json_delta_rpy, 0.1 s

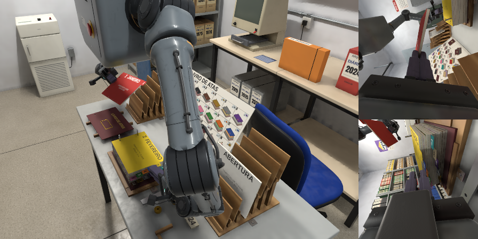R 15 -167 91, -12 98 -14, 4 -13 -99, 10. L 51 359 210, 1 -99 11, 49 -9 -87, 4. Base. Camera -231 -797 773, 40 72 -57, 88 -48 0

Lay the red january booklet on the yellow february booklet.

{"right": {"position": {"x": 0.1, "y": -15.2, "z": 2.3}, "rotation": {"roll": 0.4, "pitch": -2.1, "yaw": -0.4}}, "left": {"position": {"x": -3.8, "y": -14.5, "z": -6.8}, "rotation": {"roll": 0.1, "pitch": 2.8, "yaw": -0.5}, "grip": 0.00}}
